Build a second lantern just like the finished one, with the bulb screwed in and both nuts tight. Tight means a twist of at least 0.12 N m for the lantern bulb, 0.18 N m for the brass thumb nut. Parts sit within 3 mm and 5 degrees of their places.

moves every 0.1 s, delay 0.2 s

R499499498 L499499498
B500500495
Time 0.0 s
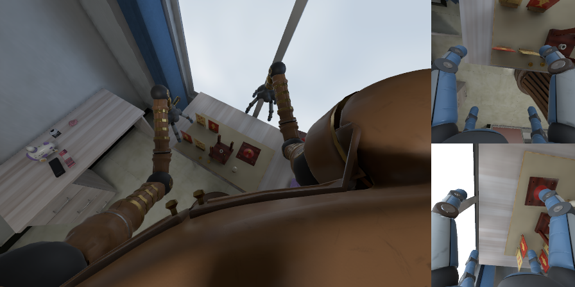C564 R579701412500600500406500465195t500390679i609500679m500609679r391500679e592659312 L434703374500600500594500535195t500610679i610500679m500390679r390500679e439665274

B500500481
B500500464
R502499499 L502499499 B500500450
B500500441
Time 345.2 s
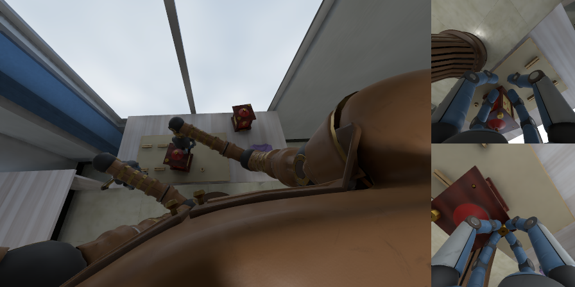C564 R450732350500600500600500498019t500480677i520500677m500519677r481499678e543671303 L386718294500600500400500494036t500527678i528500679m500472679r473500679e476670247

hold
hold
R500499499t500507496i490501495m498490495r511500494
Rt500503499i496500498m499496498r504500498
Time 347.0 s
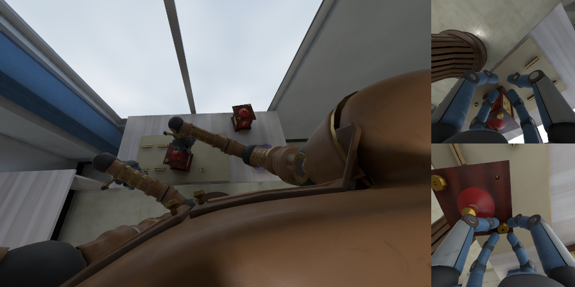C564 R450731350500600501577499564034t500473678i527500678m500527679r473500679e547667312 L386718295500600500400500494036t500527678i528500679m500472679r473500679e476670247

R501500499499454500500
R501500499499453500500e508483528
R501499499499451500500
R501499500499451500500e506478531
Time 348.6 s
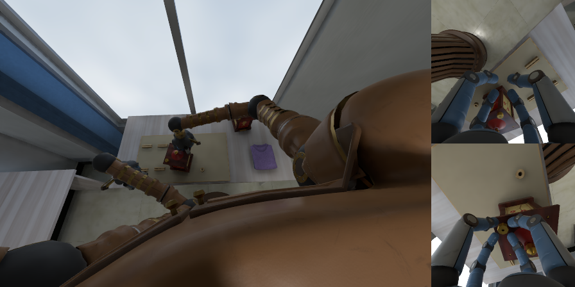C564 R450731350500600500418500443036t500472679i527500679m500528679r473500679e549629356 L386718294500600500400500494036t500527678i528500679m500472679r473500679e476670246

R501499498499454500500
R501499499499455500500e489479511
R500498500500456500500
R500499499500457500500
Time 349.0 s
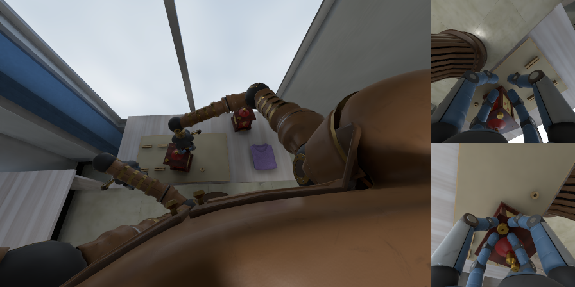C564 R450731349500600500468500405036t500472679i527500679m500528679r473500679e546622360 L386718294500600500400500494036t500527678i528500679m500472679r473500679e476670246

R501499499500459500500
R500499499500462500500e488482507
R500499499500464500500
R500500499500467500500
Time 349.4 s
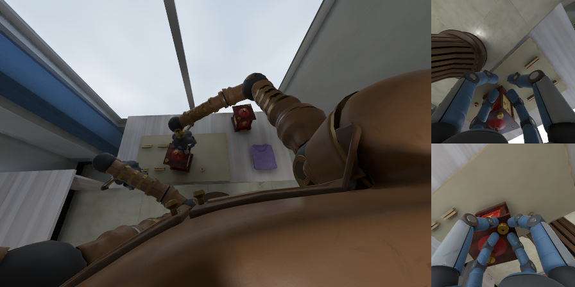C564 R450731349500600500533500406036t500472679i527500679m500528679r473500679e542613364 L386718294500600500400500494036t500527678i528500679m500472679r473500679e476670246

R500501499500475500500
R501501500500484500500
R501500499500492500500
hold
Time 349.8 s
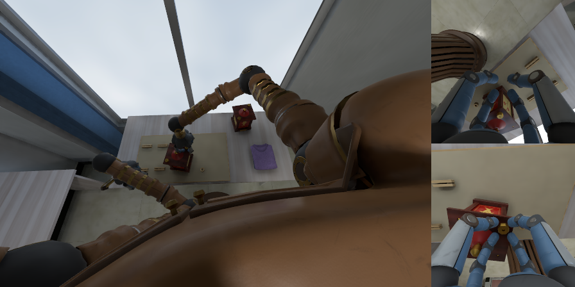C564 R450731349500600501574500432036t500472679i527500679m500528679r473500679e538607366 L386718294500600500400500494036t500527678i528500679m500472679r473500679e476670246

hold
hold
Rt500505500i495500500m500495500r505500500
Rt500511500i490500500m500489500r511500500
Rt500503499i496500498m500496498r504500498
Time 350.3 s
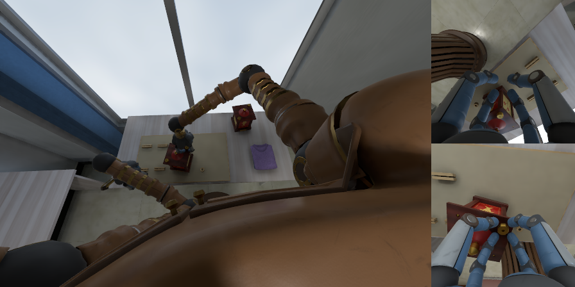C564 R450731349500600501578500438036t500472679i527500679m500528679r473500679e537607366 L386718294500600500400500494036t500527678i528500679m500472679r473500679e476670246

Rt500501500i499500500m500498500r501500500
Rt500503499i497500499m500497499r503500499
Rt500507498i492500497m500492497r508500497
Rt500509496i487500494m500487494r513500494
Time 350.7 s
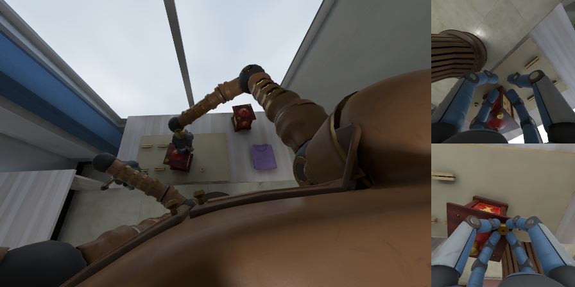C564 R450731349500600501578500438024t500479679i522500679m500522679r478500679e537607366 L386718294500600500400500494036t500527678i528500679m500472679r473500679e476670246

Rt500509496i487500494m500487494r513500494
Rr512500494
hold
Rt500509495
hold
R500499499500502500500
R500500499500506500500
R500500499500511500500
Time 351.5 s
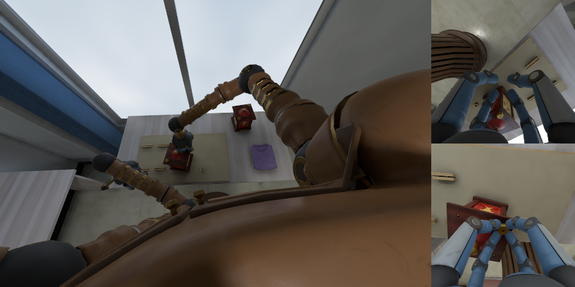C564 R450731349500600501578500438021t500480679i520500679m500520679r480500678e537607366 L386718294500600500400500494036t500527678i528500679m500472679r473500679e476670246

R500500499500516500500e503505498
R500500499500521500500
R500500498500525500500
R500500498500528501500
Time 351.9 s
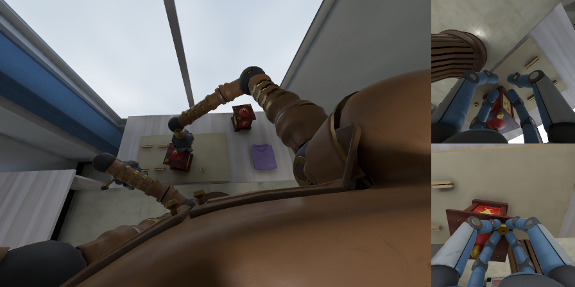C564 R450732349501600500564500423021t500480679i521500679m500520679r480500678e538609366 L386718294500600500400500494036t500527678i528500679m500472679r473500679e476670246

R500500499500530501500e507512496
R500499499500532500500
R500499499500535500500
R501499499500538500500
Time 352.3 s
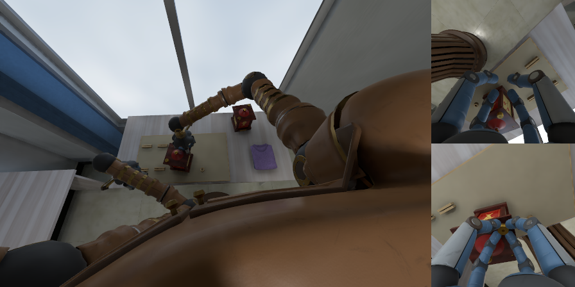C564 R450732349500600500531500405021t500480679i521500679m500520679r480500678e541613364 L386718294500600500400500494036t500527678i528500679m500472679r473500679e476670246

R500499499501539500500
R500499499501541500500e506518490
R500499499500543500500
R500499499500544500500
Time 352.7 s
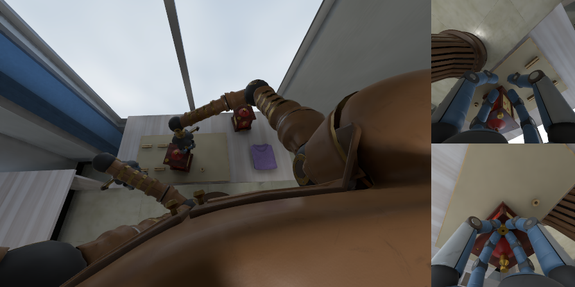C564 R450731350500600500467500406021t500480679i521500679m500520679r480500678e546623360 L386718294500600500400500494036t500527678i528500679m500472679r473500679e476670246

R501499498501545500500e507521487
R500499498501546500500
R500499498500548500500
R500499498500549500500e505524481
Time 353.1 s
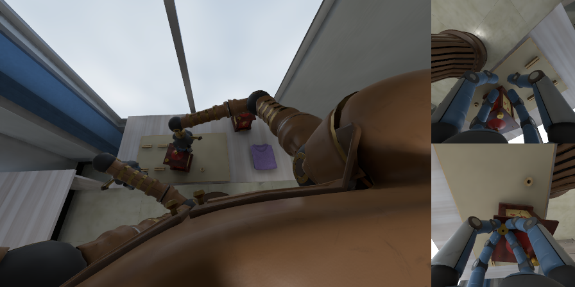C564 R450732350500600500415500448021t500480679i520500679m500520679r480500678e550633353 L386718294500600500400500494036t500527678i528500679m500472679r473500679e476670246

R501499498501549500500
R501499498501549500500
R500499498500549500500e501524478
R500499498500549500500
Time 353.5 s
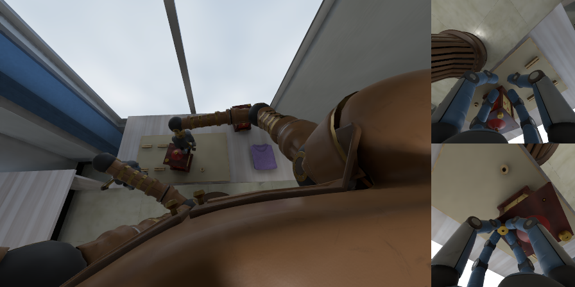C564 R450732350500600500401500511021t500480679i520500679m499520679r480500678e552641347 L386718294500600500400500494036t500527678i528500679m500472679r473500679e476670246

R500499498501550500500
R500499498501549500500t500508496m501487493r511500495e497521474
R500499498500548500500
R500499498500548500500e494519474
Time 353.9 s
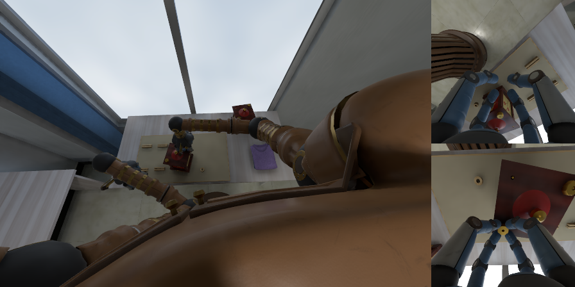C564 R450732349500600500436500576021t500480679i520501679m499520679r480500678e553652335 L386718294500600500400500494036t500527678i528500679m500472679r473500679e476670246

R500499498501547500500
R500499498501546500500e492516476
R500499499501545500500
R500499499501543500500
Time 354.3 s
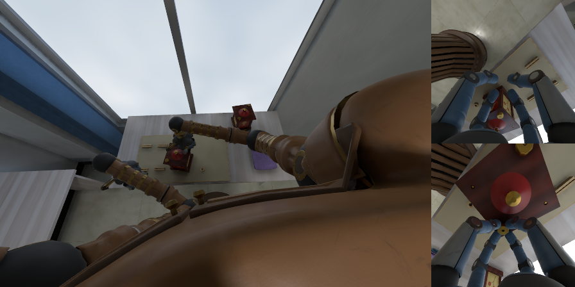C564 R450732350500600500513500599021t500480679i520500679m500520679r480500679e551663321 L386718294500600500400500494036t500527678i528500679m500472679r473500679e476670246

R500499498500541500500e491510481
R500499498500540500500
R500499499501538500500
R500498499501536500500e493505487
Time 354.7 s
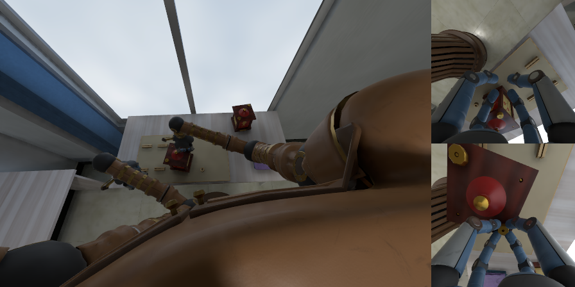C564 R450732350500600499571501571021t500480679i520500679m500520679r480500679e547668311 L386718294500600500400500494036t500527678i528500679m500472679r473500679e476670247

R500499499501534500500
R500499499501531500500
R500499499500528500500
R500499499500525500500
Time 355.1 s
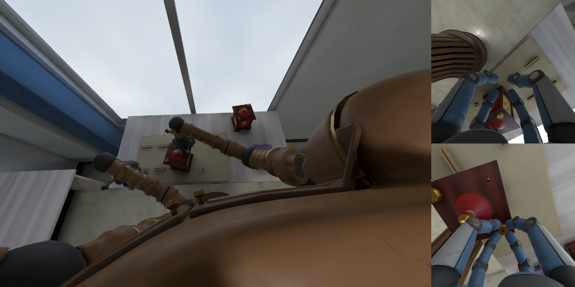C564 R450732350500600500596500529021t500480679i520500679m500520679r480500679e545670306 L386718294500600500400500494036t500527678i528500679m500472679r473500679e476670247

R500499499501523500500e497501498
R500499499501516500500
R500499499500507500500
hold
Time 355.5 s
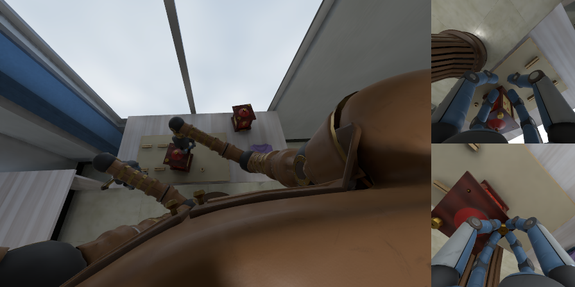C564 R450732350500600500599500486021t500480679i520500679m500520679r480500679e543671303 L386718295500600500400500494036t500527678i528500679m500472679r473500679e476670247

hold
Rt500506497i491499495m500491495r508500496
Rt500502499i497500499m500497499r503500499
Rt500499500i501500500m500501500r499500500
Rt500498500i501500500m500501500r499500500
Rt500498500i502500500m500501500r498500500
Rt500498500i502500500m500502500r498500500
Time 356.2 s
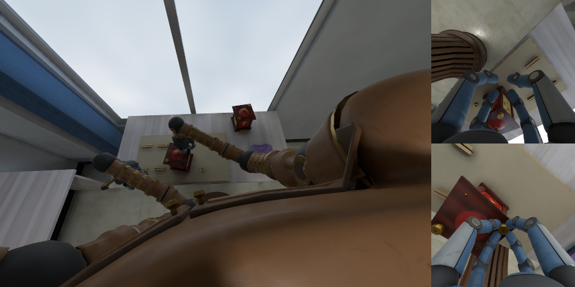C564 R450732350500600500599500483024t500479679i522501679m500522679r479500679e543671303 L386718295500600500400500494036t500527678i528500679m500472679r473500679e476670247

Rt500495500i506500500m500506500r494500500
Ri505500500m500506499
Rm500504500
hold
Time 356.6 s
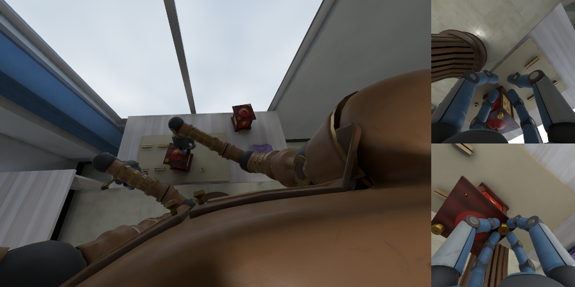C564 R450732350500600500599500483031t500475679i525501679m500525679r475500679e543671303 L386718295500600500400500494036t500527678i528500679m500472679r473500679e476670247

R501499499500499500500
R501497499500493500500i500499500
R500496499500486500500
R500497499500477500500
